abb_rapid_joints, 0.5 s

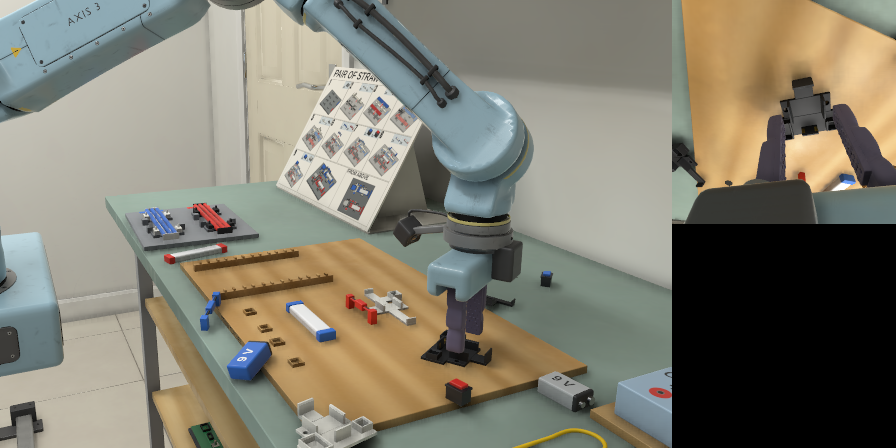R joints 24 56 -17 78 3 57 -3, 575 -344 39, 0 0 -100, -85 -53 0, 40. Torso joints 526. Base. Camera 154 -877 333, 42 87 -27, 90 -44 0
MoveAbsJ [24.5,55.8,-16.7,77.7,3.1,57.1,-3.1], vmax, fine, tool0;
g_MoveTo 40.3;
Set_torso [526.3];
Set_base [0.0,0.0,0.0];

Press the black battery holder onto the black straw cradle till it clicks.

MoveAbsJ [24.9,56.4,-16.5,78.1,3.6,55.9,-3.2], vmax, fine, tool0;
